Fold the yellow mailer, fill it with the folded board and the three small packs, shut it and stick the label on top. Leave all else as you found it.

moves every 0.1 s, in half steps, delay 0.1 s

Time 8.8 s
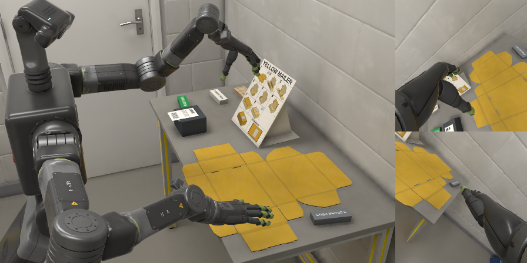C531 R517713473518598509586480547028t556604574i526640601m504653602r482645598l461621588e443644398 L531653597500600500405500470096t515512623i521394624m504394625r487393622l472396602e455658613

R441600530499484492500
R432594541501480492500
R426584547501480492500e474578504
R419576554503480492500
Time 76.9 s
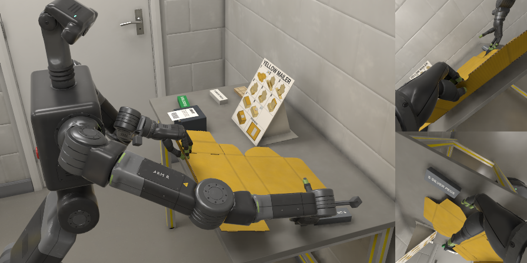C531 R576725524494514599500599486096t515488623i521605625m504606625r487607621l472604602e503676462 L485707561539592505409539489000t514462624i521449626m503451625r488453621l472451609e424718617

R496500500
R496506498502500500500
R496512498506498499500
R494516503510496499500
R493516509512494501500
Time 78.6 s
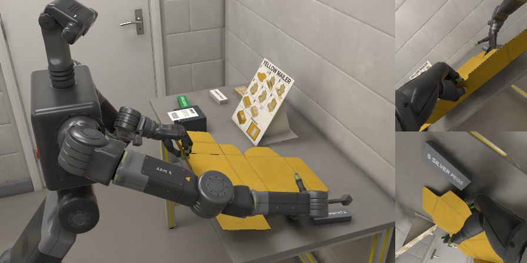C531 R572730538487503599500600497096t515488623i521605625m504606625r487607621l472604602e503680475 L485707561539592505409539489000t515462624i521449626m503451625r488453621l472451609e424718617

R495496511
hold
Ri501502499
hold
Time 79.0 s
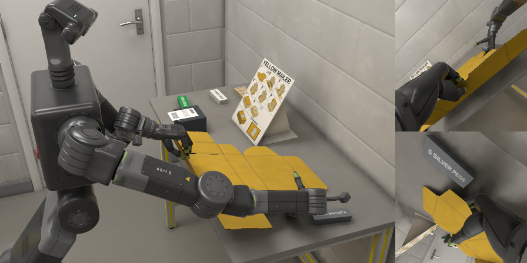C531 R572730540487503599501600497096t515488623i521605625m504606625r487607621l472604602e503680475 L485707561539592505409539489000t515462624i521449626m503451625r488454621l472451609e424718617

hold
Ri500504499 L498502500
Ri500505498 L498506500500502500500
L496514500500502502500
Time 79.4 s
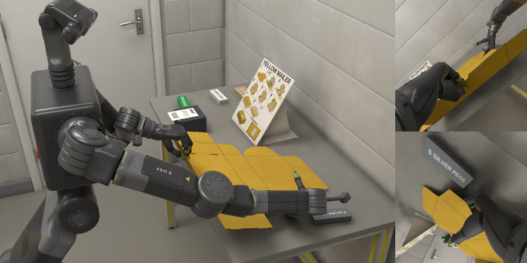C531 R572730540487503599500600497096t515488623i521605624m504606625r487607621l472604602e503680475 L485708561539592504409539489000t515462624i521449626m503451625r488454621l472451609e424718617

R498496502i500501500 L494522501500502504500t500472487r501506496
Ri500499501 L496532500498500504500
R500494502 L496538500499500506500
Ri500497501 L496540498499500506500
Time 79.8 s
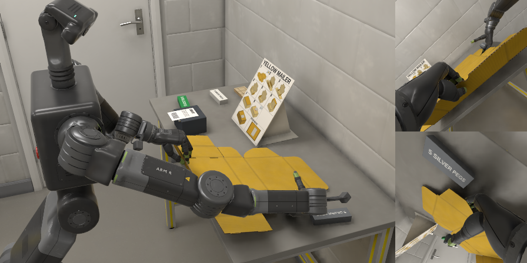C531 R572730540487503599500600497096t515488623i521607624m504606625r487607621l472604602e503680476 L484713561537593504408537489000t515462624i521449626m503451625r487454620l472451609e420719618

R500494502 L496538498501502506500
L496538498501502506500
R500494502 L496538500501500506500e487500509
R500494500i500503499 L498538500499500506500
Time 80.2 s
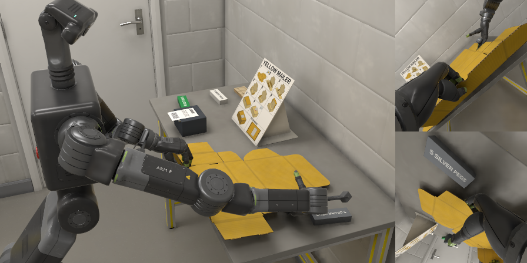C531 R572729540487503599500600497096t515488623i521603625m504606625r487607621l472604602e503680477 L484721560532595504406533489000t515462624i521449626m504451625r487455620l472451609e416719619

R500494500i500504499 L502540500499500506500
R500494500 L502542500499498508500r501504498
R500494502i499502499 L504542500501498508500
R500494502 L504536502501498506500
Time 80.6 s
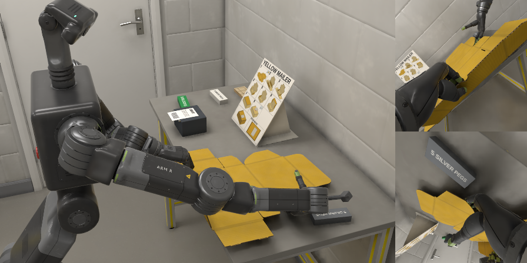C531 R573729540487503599500600497096t515488623i521607624m504606625r487607621l472604602e504679477 L484730560528596503405528488000t515462624i521449626m503451625r487455620l472451609e413720620

L502528502500500504500
R498496502i500499501 L500520502
L500512500500500502500
Ri500497501
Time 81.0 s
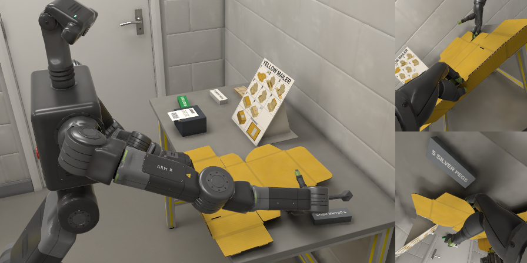C531 R573729541487503599500600497096t515488623i521608623m504606625r487607621l472604602e504679478 L485736561525597503404525488000t515462624i521449626m503451625r487455620l472451609e411720620

hold
hold
Ri501502499 Lt499477491i498518492m501502499r501503499
Ri501503499 Lt499492498i499506498m500501500r500501500
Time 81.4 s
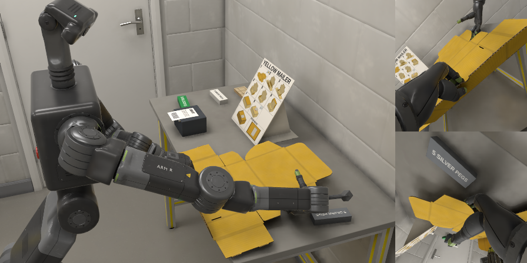C531 R573728541487503599501600497096t515488623i521603625m504606625r487607621l472604602e504679478 L485736560525597503404525487000t515462624i521449626m504451625r487455620l472451609e411720620

Ri501504499 Lt500501500i500499500m500499500r500499500l500499500
Ri500505498 Li500499500m500499500r500498500l500498500
Lt500501499i500497500m500498500r500498500l500497500
Lt500501500m500497500r500497500l500497500
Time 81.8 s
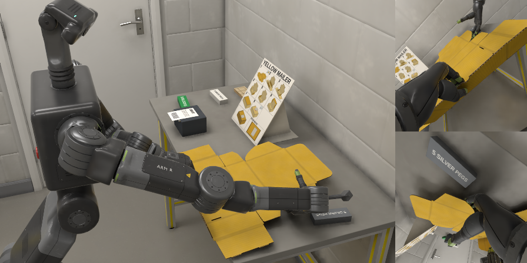C531 R573728541487503599500600497096t515488623i521607624m504606625r487607621l472604602e504679478 L485736560524597503404525488001t515465625i521447626m504450625r487453620l472449609e411720620

Lt500505500i500493500m500493500r499493500l500493500
Lt500510500i500487500m500488500r499484501l500485500
Lt500514500i500484500m500483500r499480501l501486500
Ri500499501 Lt500511500i500487500m500486500r501486501l500489500
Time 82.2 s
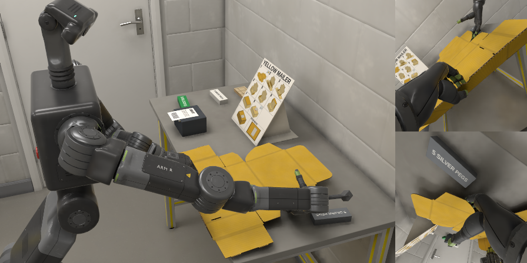C531 R573728541487503599500600497096t515488623i521608623m504606625r487607621l472604602e504679478 L485736560524597503404525488019t515472624i521437626m504440625r486441621l472437610e411720620

Ri500498501 Lt500505500m500491500r501490501l500490500
hold
Ri500498500 Lt500499500
Ri500498500
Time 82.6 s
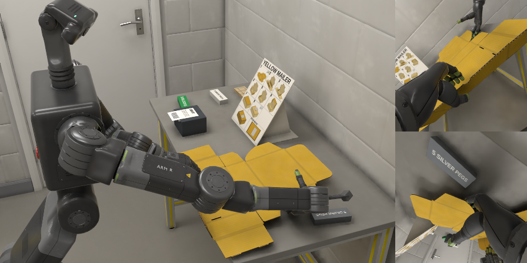C531 R573729541487503599500600497096t515488623i521606624m504606625r487607621l472604602e504679478 L485736560524597503404525488037t515480624i521427626m504428625r487428622l472426610e411720620

hold
Ri500497501
Ri500495502
Ri499494502 L498494502498500502500
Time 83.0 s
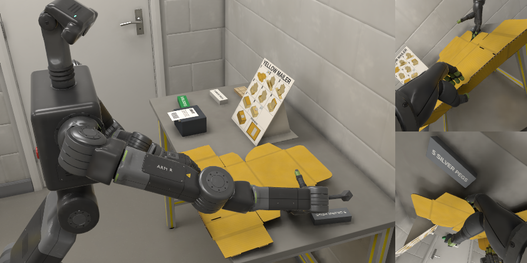C531 R573728541487503599500600497096t515488623i521604624m504606625r487607621l472604602e504679478 L485736560524597503404525488037t515479624i521427626m504428625r487428622l472425609e411720620

L496488502498502504500e511494505
L494476501499504506500
Ri500498500 L494468501499506508500
L494464501499506512500
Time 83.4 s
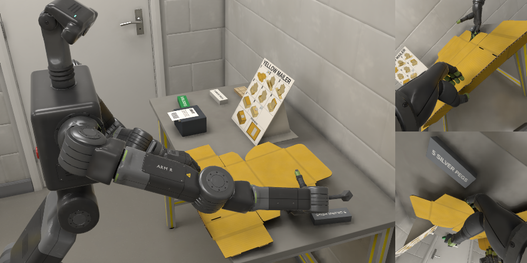C531 R573729541487503599500600497096t515488623i520599626m504606625r487607621l472604602e504679478 L485733561521598502403521489037t515479624i521427626m504428625r487428622l472425609e413720621

Ri500497501 L494462501499506512500
Ri500496501 L494462501499506512500
L494464501499506512500
Ri501499500 L494474501499504510500
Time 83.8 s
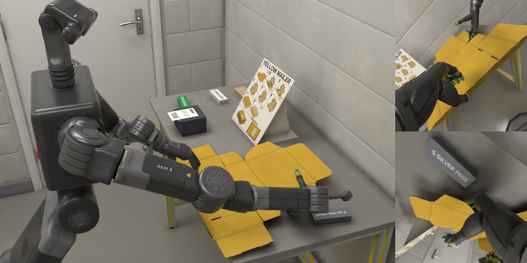C531 R573728541487503599500600497096t515488623i520595627m504606625r487607621l472604602e504679478 L484726561513599500401513493037t515479624i521427626m504428625r487428622l472425609e419718620

Ri501499501 L496482500
L496490500500502502500
Ri500501500
Ri500502499
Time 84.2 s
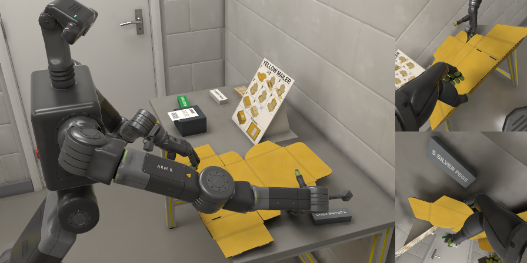C531 R573729541487503599500600497096t515488623i521595627m504606625r487607621l472604602e504679478 L483723560509600500401509495037t515479624i521427626m504428625r487428622l472425609e422718618

Ri500504498
Ri499504499
hold
Ri499500500 Lt502499500i500498500
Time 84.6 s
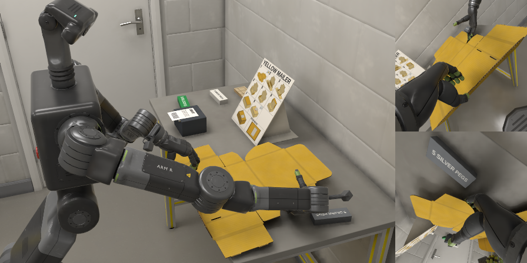C531 R573729541487503599500600497096t515488623i521600626m504606625r487607621l472604602e504679478 L483723561509600500401509495037t515479624i521427626m504428625r487428622l472425609e422718619

Lt523488499i501486500m500490502r500496500
Ri500499500 Lt546468488i503456492m500467503r499483502l498493499
Ri500499500 Lt548449472i504446482m500446495r498462498l494479495
Ri501498501 Lt524440458i504452474m501437477r497447486l490463485
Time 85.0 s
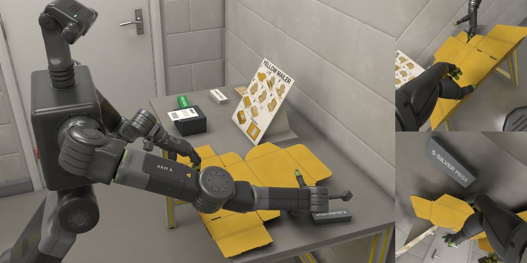C531 R573729541487503599500600497096t515488623i520600626m504606625r487607621l472604602e504679478 L483723561509600500401509495044t553458619i523395623m503404629r486415624l471420609e422718619

Ri501497501 Lt493447461m501454474r497453479l491463479
Lt488470476i502489489r498473483l495477483
Ri500499500 Lt493489491i501495495l498491491
Lt494496499m500499498r499493493l499496496
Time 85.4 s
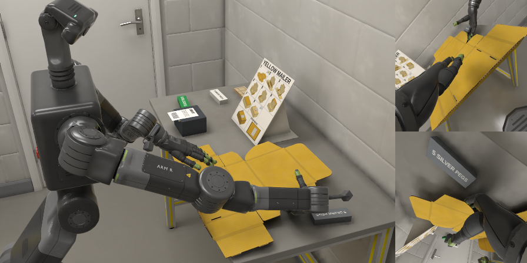C531 R573728541487503599500600497096t515488623i521597626m504606625r487607621l472604602e504679478 L483723561509600500401509495031t560399575i526359599m504347603r483361604l461380588e422718619

L498498500500500502500t495498501m500499498
L498500502500500504500t496498500m500500499
L496504504499502508500
L495510509499506514500
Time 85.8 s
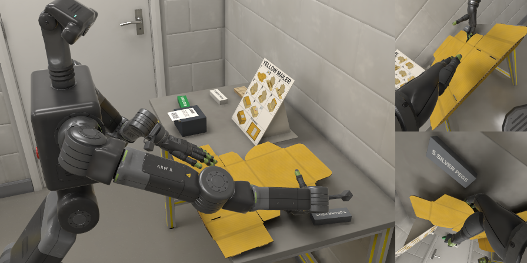C531 R573728541487503599500600497096t515488623i521598626m504606625r487607621l472604602e504679478 L483724561507600500400507495030t556396574i527357597m504347602r482355598l460377585e422718618

L493516511500510520500e507490513
Ri499499500 L495520515500512524500t501501500
L495524515500512526500
Ri500499500 L497524512501514528500t499500500
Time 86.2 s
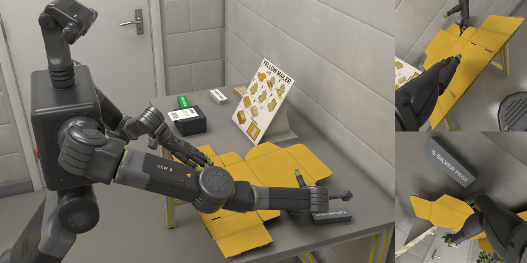C531 R573729541487503599500600497096t515488623i520597626m504606625r487607621l472604602e504679478 L482728563493600500400493502030t556396574i527357597m504347602r482355598l460377585e423716620

Ri500498501 L497524510500512526500t499500500
L499530508502508520500
Ri500499500 L498536504501506512500
Ri500501499 L498536500501506508500
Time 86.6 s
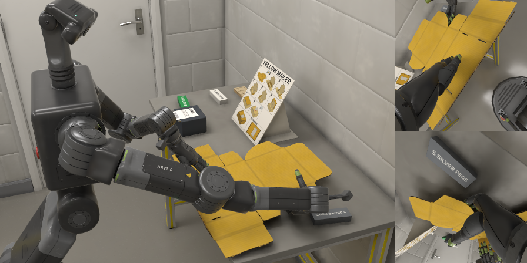C531 R573729541487503599500600497096t515488623i520596627m504606625r487607621l472604602e504679478 L481734565477597502403477509030t555396574i527357597m504347602r482355598l460377585e425715621

L498530500501504506500
Ri500502500 L500520500500502504500
L500510500
Ri500499500 L498504500
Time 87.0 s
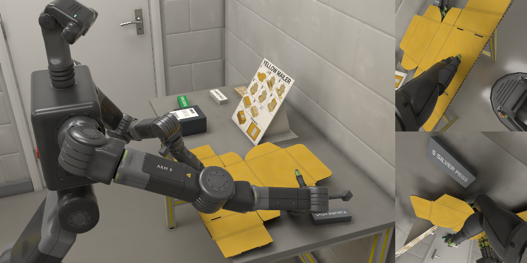C531 R573729541487503599500600497096t515488623i520599626m504606625r487607621l472604602e504679478 L481739565473596503405473511030t555396574i527357597m504347602r482355598l460377585e424716621

L498500500500500500500
hold
Ri501497501
hold
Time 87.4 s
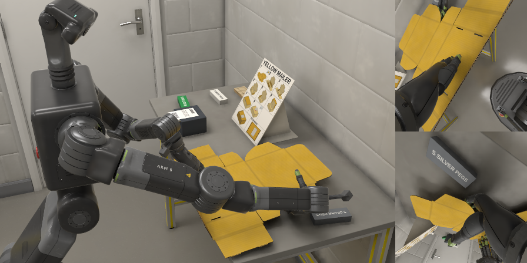C531 R573729541487503599500600497096t515488623i520597626m504606625r487607621l472604602e504679478 L481740565472596503405472512030t555396574i527357597m504347602r482355598l460377585e424716621

Ri500496501 L498506500
Ri500499500 L498516500
L498522500
L498522502
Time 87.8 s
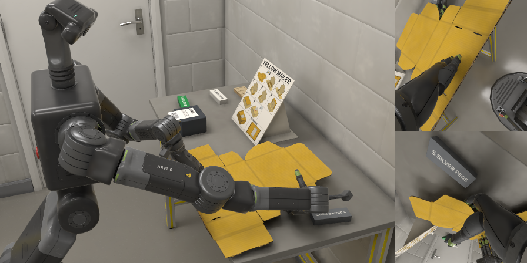C531 R573729541487503599500600497096t515488623i521595627m504606625r487607621l472604602e504679478 L481742565472596503405472512030t555396574i527357597m504347602r482355598l460377585e423716621

L498524502m500501501
Ri499499501 L496524502m500501502
L496520500m500501502
Ri499500500
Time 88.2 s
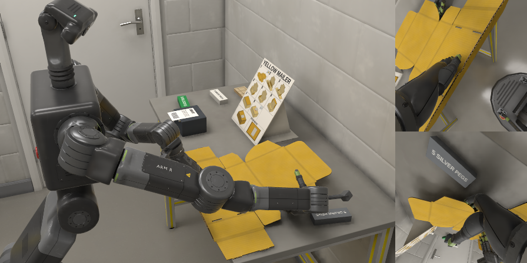C531 R573729541487503599501600497096t515488623i521597627m504606625r487607621l472604602e504679478 L481746565474597503404474512031t555396574i527357597m504344599r482355598l460377585e421717621

Ri500500499 Lm500504504
Ri500502499 L498508500m500504505
Lm500504506
Ri500499501
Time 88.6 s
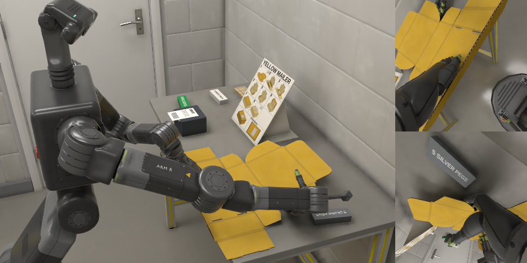C531 R573728541487503599501600497096t515488623i521599626m504606625r487608621l472604602e504679479 L481746565476597503404475512031t555396574i527357597m504344599r482355598l460377585e420717622

Rr500499501 L496508502
Ri499498500 Lm501503504
Lm501504504
Ri499500499 Lm501505505
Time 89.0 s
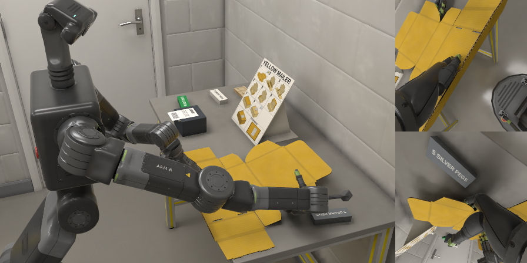C531 R573728541487503599501600497096t515488623i521599626m504606625r487608622l472604602e504679478 L481746565476597503404476512031t555396574i527357597m504344600r482355598l460377585e419717622

Rr500499500 L496512500m500504504
Ri500498501 L496512500m500506507
Ri500496502r500498500 L496514500
hold
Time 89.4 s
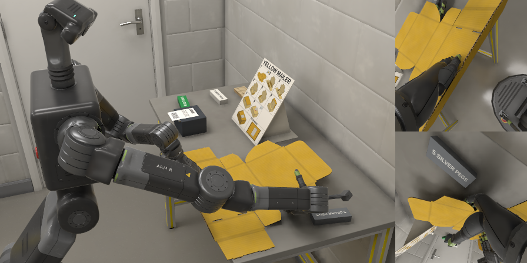C531 R573728541487503599501600497096t515488623i521600626m504606625r488608621l472604602e504679478 L482747564477597503403477511031t555396574i527357597m504344599r482355598l460377585e419717622

Ri500497500r500498500 L496514502m501508509
Ri500499500
Ri500501499 L496514502m501509510
Rr500499501 L494516503m501509510
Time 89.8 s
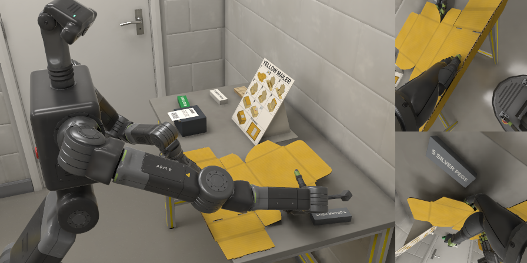C531 R573728541487503599501600497096t515488623i521599626m504606625r488607621l472604602e504679478 L482747564478597502403478511031t555396574i527357597m504344599r482355598l460377585e419717622

L494518503501500510500m501510510
Ri500497501 L492518503501500508500m501510511
Ri500496501 L490522503500500504500m501510511
L490522503500502502500
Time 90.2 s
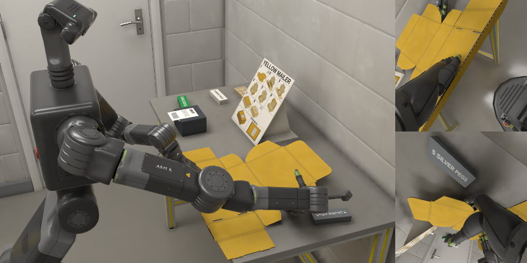C531 R573728541487503599501600497096t515488623i521599626m504606625r488608621l472604602e504679478 L482748565481598502403480511031t555396574i527357597m504345599r482355598l460377585e417717622

Rr499498501 L488522503500502500500t503501500m501511512
Ri499496501 L490520501500500502500m501512512
L490518501500500504500t502500500m501512513
Rr500498500 L490516501501500506500m501513513
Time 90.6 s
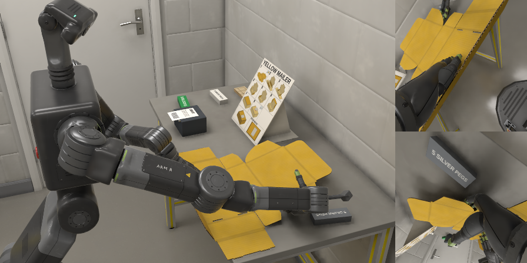C531 R573729541487504599501600497096t515488623i520598626m504606625r487607622l472604602e504679478 L481749565487599502401487512031t557397574i527357597m504345600r482355598l460377585e413718624

Rr500498500 Lt499499500
Ri500498501 L490514501t497499500m501514514
L490516503m501514514
Ri501498500 L490516503
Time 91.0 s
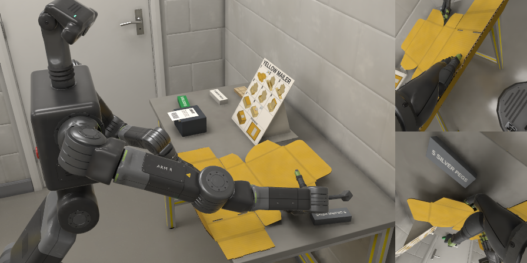C531 R573729541487503599501600497096t515488623i520598627m504606625r487606622l472604602e504679478 L481750565489599502401489512031t557396574i527357597m504345600r482355598l460377585e412718624

Ri501499500 L490518501m501515515
Ri501501499
Lt501500500m500516516
Ri500499500
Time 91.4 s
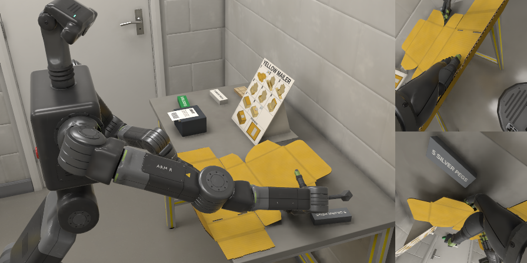C531 R573728541487503599501600497096t515488623i521598626m504606625r487607621l472604602e504679478 L481750565490600501401490512030t555396574i527357597m504344599r482355598l460377585e411718624

Ri500499500r500499500 Lm501517517
Lt501500500m501518517
Ri499498501r501498500
R498498500500498498500i499497501 L492516503t501501500m501518517
R496496500501498494500i499496501r500498501 L490518503t499500500m501519517
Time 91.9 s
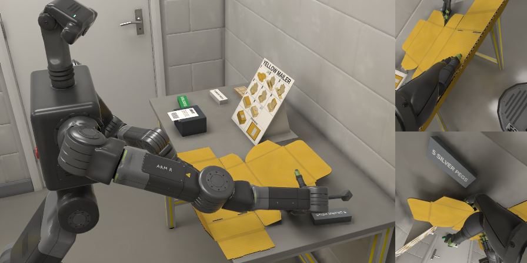C531 R573728541487503599501600497096t515488623i521599626m504606625r488607621l472604602e504679478 L481750565491600501401490512031t557397574i527357597m504345600r482355598l460377585e411718624

R494494499505498487500e493510452 L490520503t498499500m501519517
R490492497508500483500i500496501 Lm501519517
R485492495512498477500 Lt498499500
R484490496513498473500r500501500 Lm501520518
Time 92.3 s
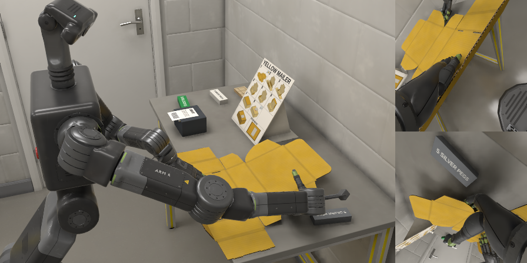C531 R571728540486501599510599501096t515488623i521598626m504606625r488606622l472604602e503681471 L482750565491600501401491512030t556396574i527357597m504345600r482355598l460377585e411718624

R482488496513498471500 Lt501501500
R482486496513498471500 Lt501500500
R482484498513496473500i499496501 Lm501521519
R482484498513494473500
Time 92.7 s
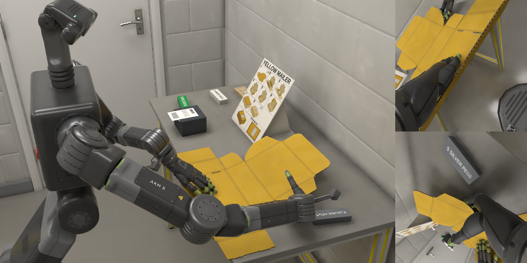C531 R568726539484495599530595510096t515488623i521598626m504606625r488607622l472604602e498686459 L482750565491600501401491512030t556396574i527357597m504345600r482355598l460377585e411718624

R480482498515492472500i499496501 L490520503t499500500
R476478498515492472500
R472476499515490472500i500495501 Lm502521519
R472474499516490474500i500495501 L488520503m502522519
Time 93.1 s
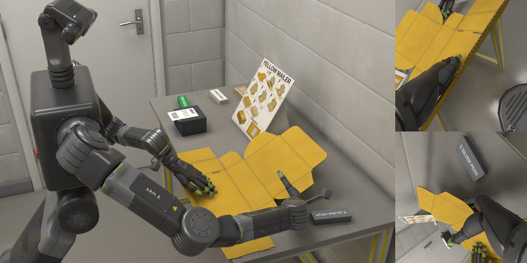C531 R564722537478489597547586520096t515488623i520600626m504606625r488607622l472604602e493690453 L482750564492600501401492512030t555396574i527357597m504346601r482355598l460377585e411718624

R470476499516488474500 Lt501500500
R472478497515488472500
R469480495513488473500 Lm502522519
R467480495513490473500 Lt499500500
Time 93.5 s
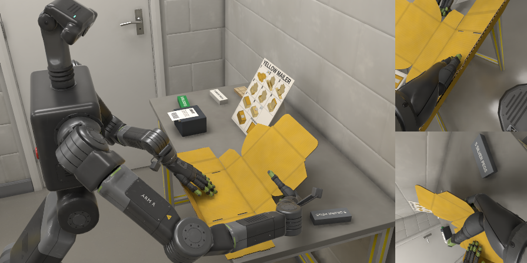C531 R558718536468484594560573532096t515488623i520600626m504606625r488607622l472604602e489694449 L482750564492600501401492512030t556396574i527357597m504346601r482355598l460377585e411718624

R465480493511490471500
R463482493511490471500e480510482
R463484493511488471500i501495501
R465488493509488471500 Lm502523519
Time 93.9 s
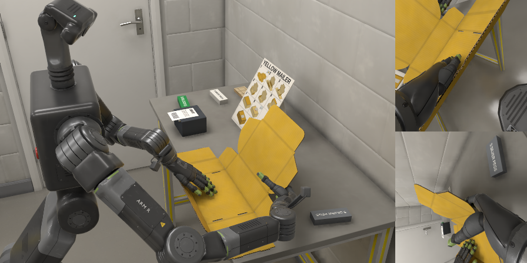C531 R551714534459485590571557542096t515488623i520599626m504606625r488607622l472604602e484697446 L482750564492600501401492512030t555396574i527357597m504346601r482355598l460377585e411718624

R465490491509490471500
R465492491509492471500 Lm502523520
R463494489509492471500i500495501
R463494491509492469500
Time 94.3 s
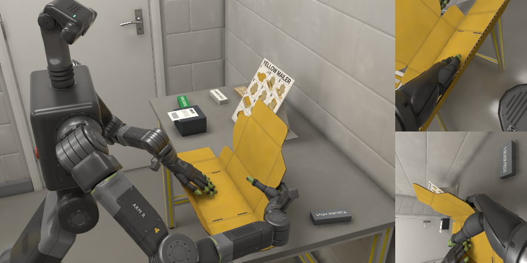C531 R544713531451488587578539549096t515488623i521598626m504606625r488607622l472604602e480699443 L482750564492600501401492512030t555396574i527357597m504346602r482355598l460377585e411718624

R463496489509492469500
R465500489509492469500
R465502489509492471500i499496501
R469506489507490473500
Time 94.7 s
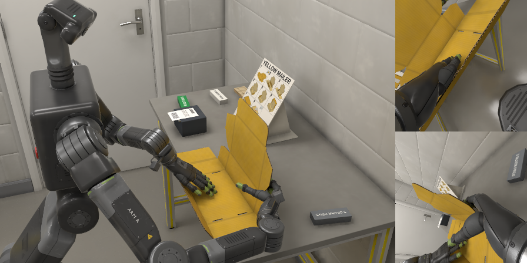C531 R537713528445494583581519555096t515488623i521597626m504606625r488607622l472604602e475703441 L482750565492600501401492512030t555396574i527357597m504346601r482355598l460377585e411718624

R471508489507486473500
R473512489507484473500i500497500 Lt499500500m502524520
R475512488507482473500i500498500
R477512488506482473500
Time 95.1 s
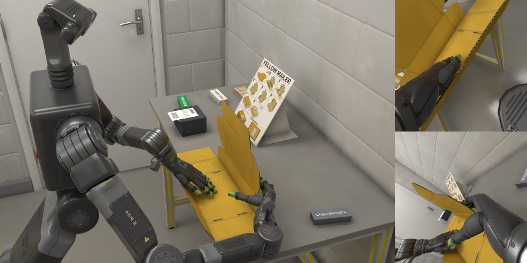C531 R531715525437501578578500563096t515488623i521596626m504606625r488607622l472604602e473706442 L482750565492600501401492512030t554396574i527357597m504346601r482355598l460377585e411718624

R479510490506484475500 Lt501500501
R481508490504486478500
R487506493502488484500 Lt501500500
R491504495503492490500
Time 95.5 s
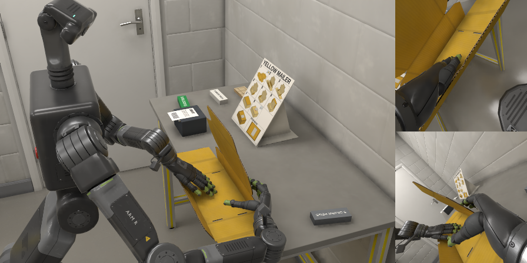C531 R527717523430509571570485570096t515488623i521597626m504606625r488607622l472604602e473706444 L482750565492600501401492512030t556396575i527357597m504346602r482355598l460377585e411718624

R496502498502496496500
Ri499497501
hold
Ri499495501 Lm501525520
Ri500497500
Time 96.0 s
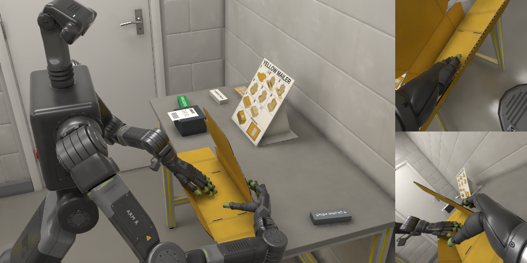C531 R526718522429511569567482572096t515488623i520597626m504606625r488607622l472604602e474706445 L482750565492600501401492512030t556396574i527357597m504346602r482355598l460377585e411718624

Lm501524519
Ri500498501
Ri500498501
hold
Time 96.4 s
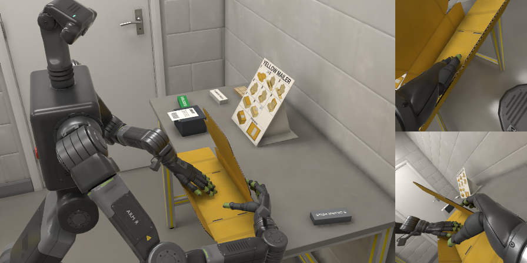C531 R526718522429511569567482572096t515488623i521597626m504606625r488607622l472604602e474706445 L482750565492600501401492512029t556396574i527357597m504347602r482355598l460377585e411718624

Ri500499500 Lm502524519
hold
R498500502500498498500i500500499 Lm502524520
R498500500500496496500i500500499
R496502498499494492500
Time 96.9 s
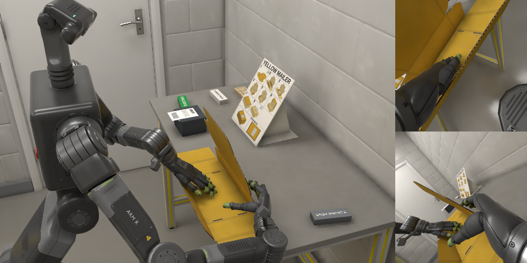C531 R526718522429511569567482572096t515488623i521598626m504606625r488607622l472604602e474706445 L482750565492600501401492512029t556396574i527357597m504347602r482355598l460377585e411718624

R494506497499490490500i500496501
R492508497501486486500i499495502
R491510495500484482500i499494502e521490508
R491514495500482480500
